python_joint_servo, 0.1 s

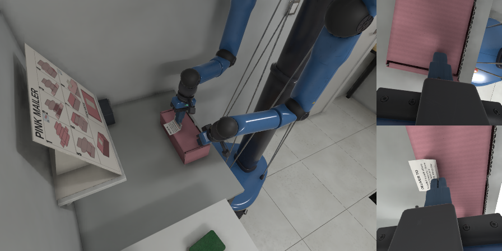R joints -28 3 104 -5 -98 116, 443 -41 130, 17 0 -99, -99 -2 -17, 0. L joints -4 -9 107 28 -89 -82, 398 89 100, 10 -47 -88, -100 -6 -8, 0. Torso joints 789. Base. Camera 772 572 875, -35 -56 -75, -89 45 8
right.servo_j([-0.493, 0.047, 1.818, -0.082, -1.714, 2.024])
right.gripper.move(0.000)
left.servo_j([-0.072, -0.164, 1.870, 0.483, -1.558, -1.431])
left.gripper.move(0.000)
torso.move(0.789)
base.move(0.000, 0.000, 0.000)

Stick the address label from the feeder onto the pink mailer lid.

right.servo_j([-0.496, 0.038, 1.831, -0.088, -1.699, 2.027])
left.servo_j([-0.072, -0.164, 1.868, 0.481, -1.557, -1.429])
